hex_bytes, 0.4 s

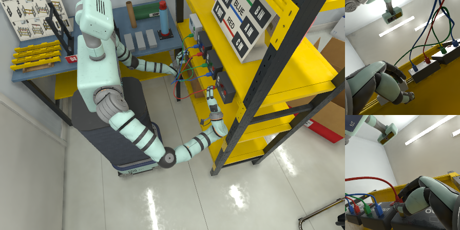R 146 761 584, 3 -8 100, -29 -96 -6, 8, tips 13 27 104, 17 49 104, 3 47 106. L 65 880 936, 88 -46 -13, 47 88 9, 34, tips 13 -16 104, 18 -62 105, 4 -62 105. Base. Camera 1829, -4 86 50, 100 5 0

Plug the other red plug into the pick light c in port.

7E57F58077CF7F37E6FFF7F37F37FF80080080080080080080080080080080080094C800800800800800800800800800800800800
